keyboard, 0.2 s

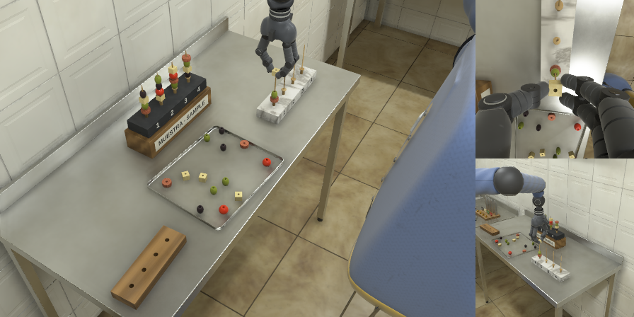R 122 887 1284, 0 100 0, 85 0 -52, 14, tips 0 -19 177, 15 18 178, -15 18 178. Base. Camera 1070, 0 71 71, 100 0 0

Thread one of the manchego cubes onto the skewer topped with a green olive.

> d1 f9 w1 x14
